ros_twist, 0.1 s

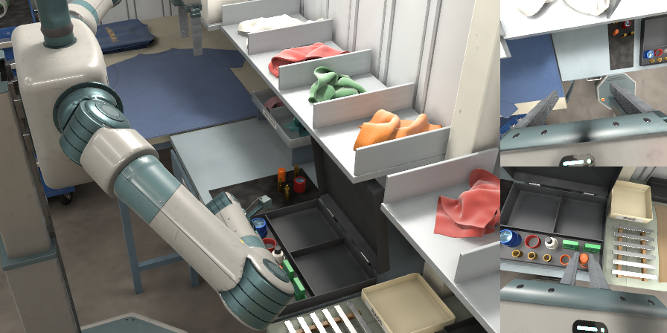R 435 -269 96, 50 0 -87, 0 -100 0, 23. L 438 406 417, 0 0 -100, 0 -100 0, 128. Base. Camera 7 -1286 1191, 28 77 -58, 94 -35 -2

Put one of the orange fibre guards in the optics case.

right_twist: {linear: {x: 0.001, y: -0.004, z: -0.058}, angular: {x: 0.00, y: 0.00, z: 0.00}}
right_gripper: {position: 0.018}
left_twist: {linear: {x: 0.000, y: 0.000, z: 0.000}, angular: {x: 0.00, y: 0.00, z: 0.00}}
left_gripper: {position: 0.128}
cmd_vel: {linear: {x: 0.000, y: 0.000}, angular: {z: 0.00}}
